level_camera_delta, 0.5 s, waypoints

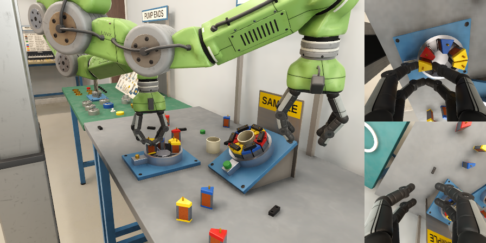R 241 187 502, 5 99 13, -93 0 36, 40, tips 18 -28 147, 18 28 147, -18 28 147, -18 -28 147. L -95 305 757, 2 100 -7, 97 0 24, 22, tips 18 19 146, 18 -19 146, -18 -4 142, -18 7 142. Base. Camera 1263, 0 31 95, 100 1 0

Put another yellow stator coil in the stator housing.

R500500500500500500501t500500500i500500500m500501500r500500500 L500514500500500500485t500481492i498528488m500512494r500487493 B500500500
